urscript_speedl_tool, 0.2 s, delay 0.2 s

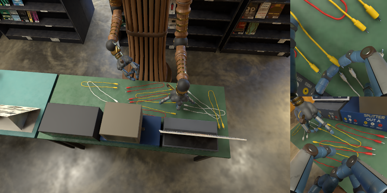R -103 1108 659, 57 50 -65, -61 79 6, 27, tips 0 -22 178, -26 0 114, 0 25 179, -34 0 132. L 208 1232 504, 0 100 0, 1 0 100, 6, tips 0 13 161, 124 0 173, 0 -13 160, -126 0 173. Base. Camera 2061, -2 91 41, 100 3 0

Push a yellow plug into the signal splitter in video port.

speedl(in_tool([0.000, 0.000, 0.000, 0.00, 0.00, 0.00]), a=5) # right
rq_move(219) # right
set_thumb([0.000, 0.000, 0.000]) # right
set_index([0.000, 0.000, 0.000]) # right
set_middle([0.000, 0.000, 0.000]) # right
set_ring([0.000, 0.000, 0.000]) # right
speedl(in_tool([-0.001, -0.004, -0.031, 0.00, 0.00, 0.00]), a=5) # left
rq_move(255) # left
set_thumb([0.000, 0.000, 0.000]) # left
set_index([-0.017, 0.000, 0.009]) # left
set_middle([0.000, 0.000, 0.000]) # left
set_ring([0.000, 0.000, 0.000]) # left
set_base([0.000, 0.000, 0.00])
